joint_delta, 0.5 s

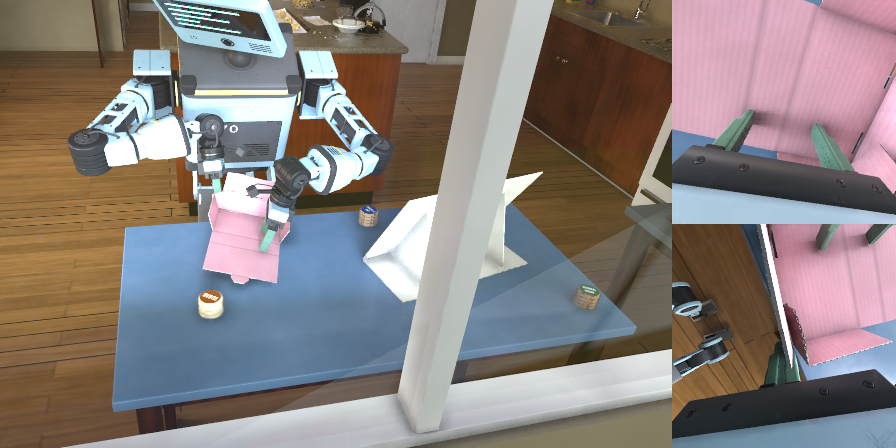R joints 110 32 -85 141 65 -98 23, 359 -85 57, 29 9 -95, 95 -13 27, 0. L joints 103 23 -75 92 84 -81 -34, 519 23 24, -6 -33 -94, -99 17 0, 79. Torso joints 331. Base. Camera 1790 -167 882, -81 25 -53, 24 97 8

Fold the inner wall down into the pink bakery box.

R477529496504469537486501 L491500498504493512507501 B500500500
